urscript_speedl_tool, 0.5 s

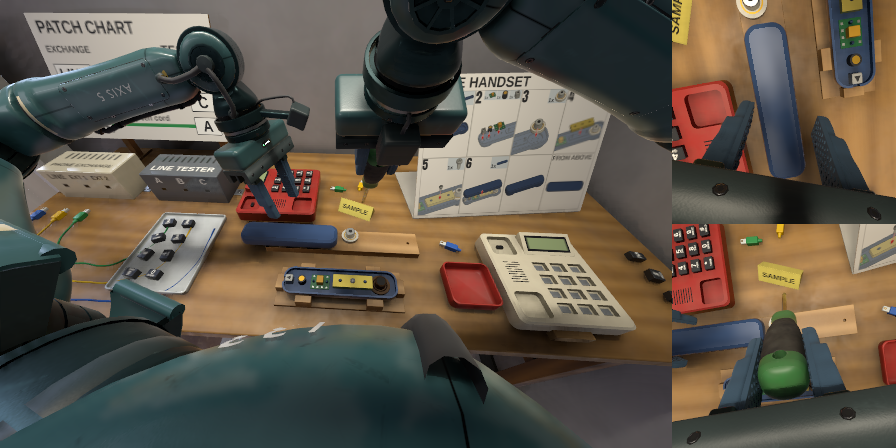R 55 173 265, 0 88 47, 100 0 1, 32. L -96 269 300, 24 97 -10, -42 1 -91, 50. Base. Head 21 48. Camera 397, 0 74 67, 100 0 0

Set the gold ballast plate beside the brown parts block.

speedl(in_tool([-0.051, -0.019, -0.063, -0.45, -0.44, 1.21]), a=5) # right
rq_move(255) # right
speedl(in_tool([-0.002, 0.002, 0.001, 0.00, -0.01, -0.01]), a=5) # left
rq_move(138) # left
set_base([0.000, 0.000, 0.000])
set_head([0.00, 0.00])
